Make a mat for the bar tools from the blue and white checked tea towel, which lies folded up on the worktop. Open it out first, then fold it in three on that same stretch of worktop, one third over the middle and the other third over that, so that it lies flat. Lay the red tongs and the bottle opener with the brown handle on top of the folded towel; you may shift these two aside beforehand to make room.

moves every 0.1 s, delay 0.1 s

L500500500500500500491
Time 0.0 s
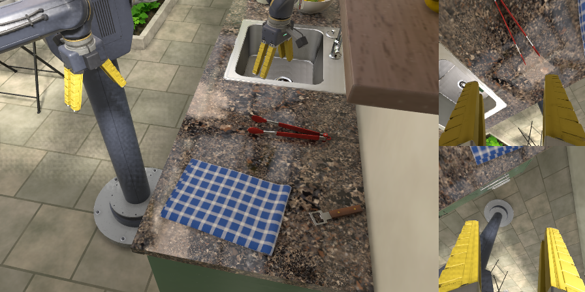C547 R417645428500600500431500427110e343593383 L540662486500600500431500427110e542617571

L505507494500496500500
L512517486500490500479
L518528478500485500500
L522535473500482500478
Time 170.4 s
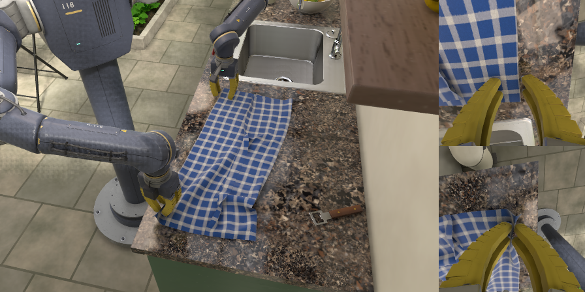C547 R459705380500600500409499542001e376626386 L501711515501600499405501530039e538634591

hold
hold
hold
hold
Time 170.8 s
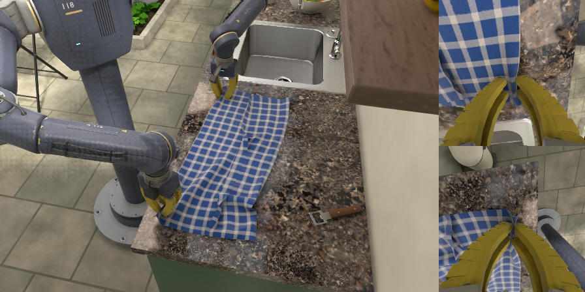C547 R459705380499600501409499542001e376626386 L501712515500600499405500530009e538634591

hold
hold
hold
hold
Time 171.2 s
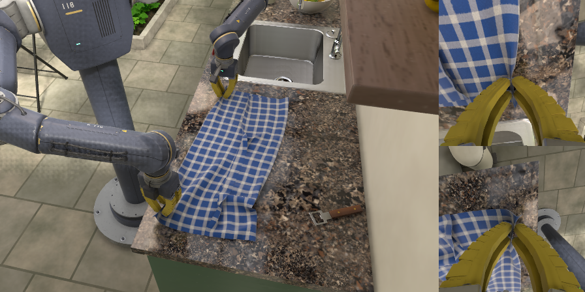C547 R459705380499600501409499542001e376626386 L501712515500600499405500530001e538634591

hold
hold
hold
hold
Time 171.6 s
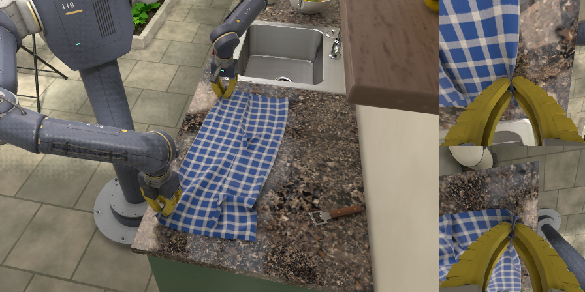C547 R459705380500600501409499542001e376626386 L501712515500600499405500530001e538634591

R501493499500498500500 L502490497
R502486498500496500500 L504478493
R503480496500495500500 L505470489
R502478495500495500500 L505466488500501500500
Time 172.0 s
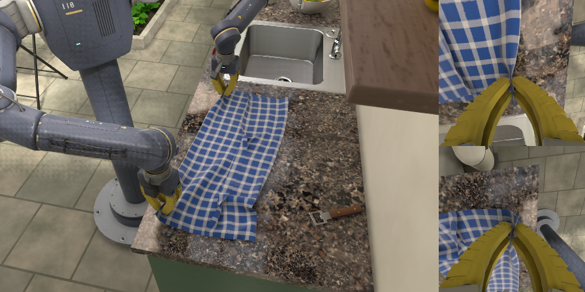C547 R460701380500600500408499539001e376623386 L502706513500600499405500530001e538632590

R501474494500496500500 L504464487
R499471492500497500500e498485500 L503464486500501499500
R498465488500498500500 L502461483500501498500
R497461485 L501457481500501497500
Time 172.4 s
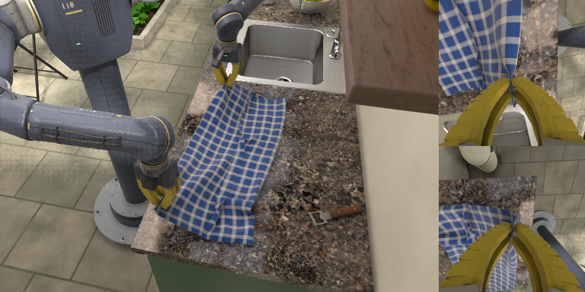C547 R460689377500600500406500534001e376617386 L504690507501600498405502531001e540626587

R496457483 L500455480500501497500
R494456482 L499455480499501497500
R493455481 L499455480499501497500
R493455482500501500500 L498455480499501496500
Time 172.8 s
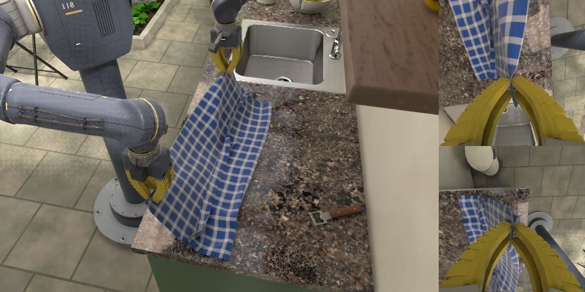C547 R458671369500600500406500533001e374606387 L504670499506600497406507533001e542617577

R491455483 L496455480499501495500
R488455484500501501500 L492454482499501495500
R484454485 L488453484498501495500
R482453487500501500500 L485453485498501494500
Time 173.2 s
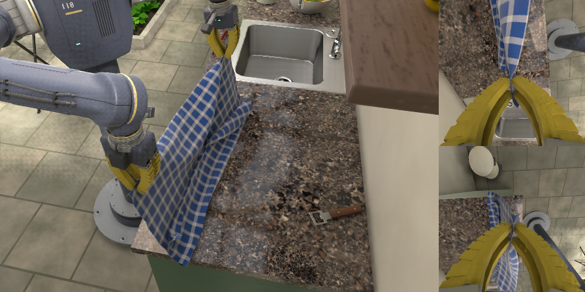C547 R454651362500600501406499534001e372594389 L501650490513599495407514534001e541603566

R476453489 L480454486497501493500
R472454491500501500500 L476454488497501492500
R469455492 L473456490497500492500
R466457493500501501500 L470458491497500493500
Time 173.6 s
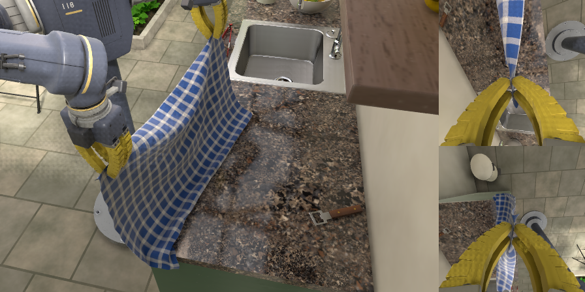C547 R443631357500600501407500536001e365582391 L492630485524597490410526534001e536584556

R462462494 L468462491498501493500
R459468495500502501500 L466467491498502494500
R459475496 L466475492498502495500
R459481497500502500500 L467481493499502496500e476471479
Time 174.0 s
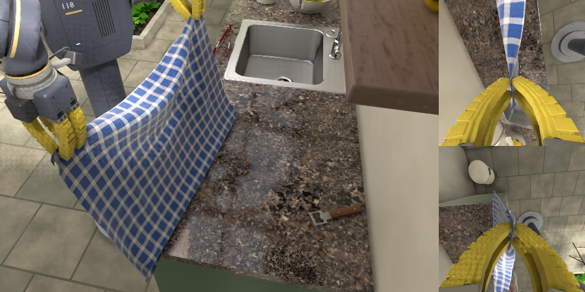C547 R426615355500600501407500538001e352572392 L478615481533593486413536535001e525563547

R458487497500502500500 L467486493499502498500
R457491497500502501500e461498500 L466491493499502499500
R457493499501502501500 L467493494499502499500
R458494499501503500500 L467494494499502498500
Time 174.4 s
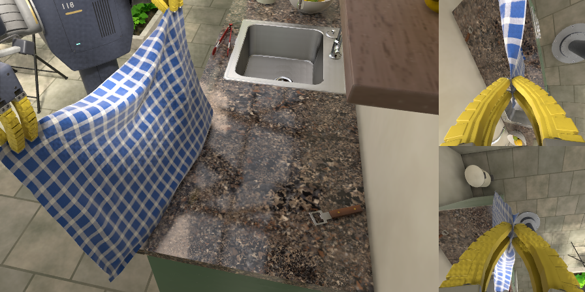C547 R408610353500600500408500540001e335569393 L464609478537592483416540537001e514551538

R461495498 L470495494
R469496498500502501500 L476496495500502499500
R483497499 L487498497
hold
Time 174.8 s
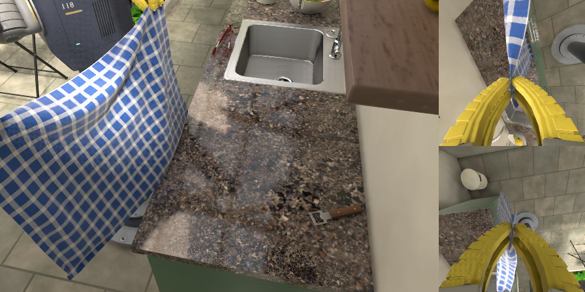C547 R393608353500600500410500543001e321569394 L452607475538591482418542539001e504543530

hold
hold
hold
hold
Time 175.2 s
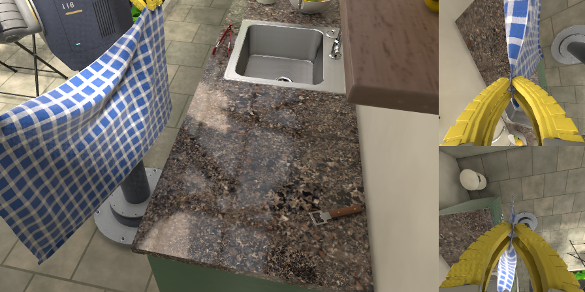C547 R392608353499600501410499543001e320568394 L452607475538591482418542539001e503543530

R500500500
R503503503 L504503503500500502500
R512511508 L512511509502500504500e521517507
R522520514 L522519515503500507500e533528513
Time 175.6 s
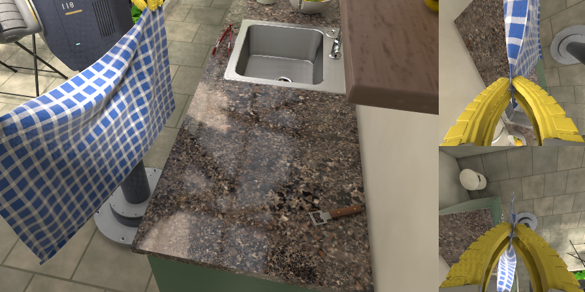C547 R393609354499600501410499543001e320569394 L453608476536591482417541539001e504544530

R529526518 L528526520504500509500e541537521
R531528521 L531529523505500510500e543543528
R533527523 L533528525505500510500e540545534
R534526524 L534526525505500510500
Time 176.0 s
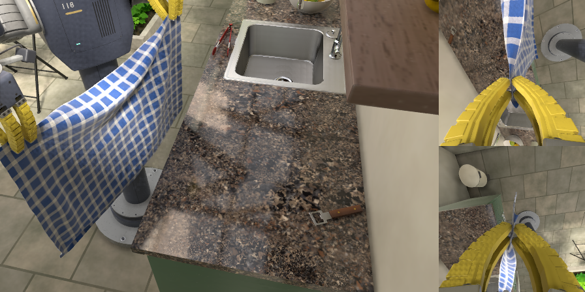C547 R406620362499600500410499543001e325574391 L465619485524596488413527541001e520559539

R534524526 L534525527505500509500
R534523527 L534524527505500507500
R535521527 L534522528504500506500
R535520528 L535520529503500506500
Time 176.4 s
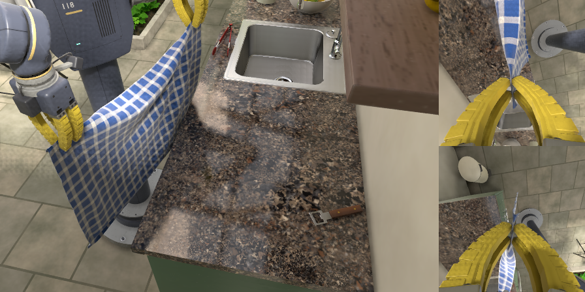C547 R420630373499600500410499543001e335579388 L480630497511599494410512543001e534578558

R536519529 L535519529503499506500
R536520528 L535519528503500505500
R536520528 L536520528503500503500
R535520529 L536520529502500502500
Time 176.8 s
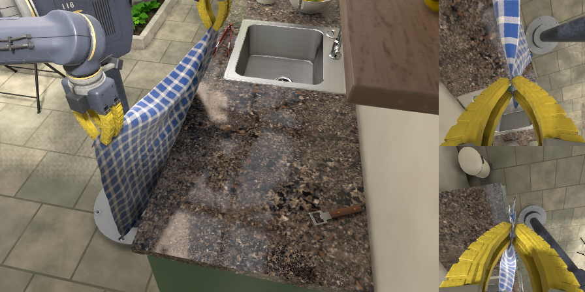C547 R436639386499600500410499543001e349583387 L495639510502600498410502543001e538595581

R536520528 L535521528
R536521526 L536522526501500501500
R537523523 L537523523
R537526518 L537526518
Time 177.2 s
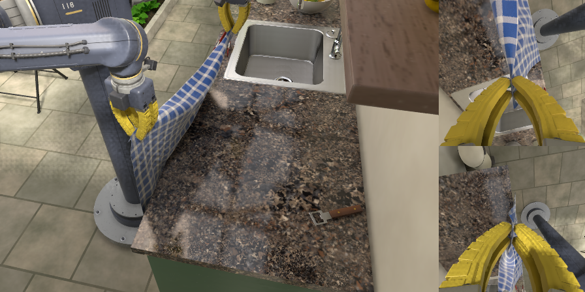C547 R451648398499600500410499543001e364588388 L510648522498600500410499543001e535609600

R538529510 L538529510
R538531503 L538530502
R537533496 L537532495
R535533491500500499500 L536533490
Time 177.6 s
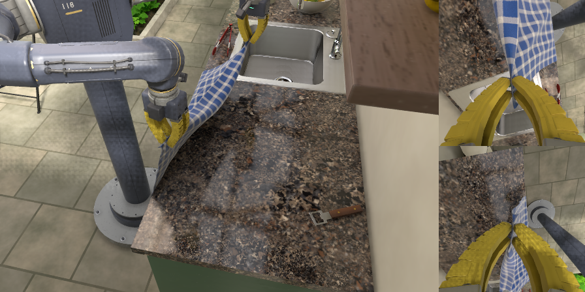C547 R468661401499600501410498543001e381595392 L527661525498600500410498543001e531617610

R534534486 L534533486
R534534484499500498500 L534532483
R534532483498500497500 L535532482
R534531482497500496500 L534531482
